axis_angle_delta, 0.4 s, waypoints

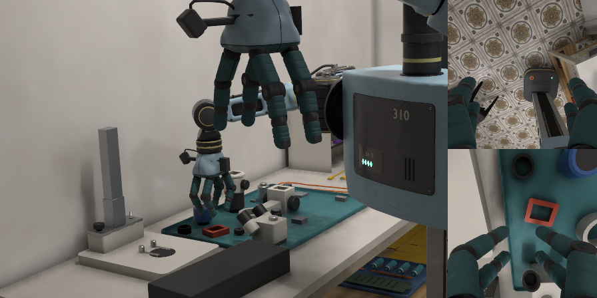R 159 -575 84, -1 2 -100, -92 -40 0, 32, tips 19 -24 131, 19 24 131, -19 24 131, -19 -24 131. L 494 237 430, 0 0 -100, 0 -100 0, 112, tips 19 66 131, 19 -66 131, -19 -66 131, -19 66 131. Base. Camera 887 901 567, -45 -87 -20, -88 47 -5

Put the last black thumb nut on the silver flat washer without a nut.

right position: -5.9 -1.6 -2.5; rotation: -0.10 -0.01 -0.99 10.6; gripper: 3.2; index: 0.0 0.0 0.0; middle: 0.0 -0.1 0.0; ring: 0.0 0.0 0.0
left position: 0.0 0.0 0.0
base: 0.0 0.0 0.0
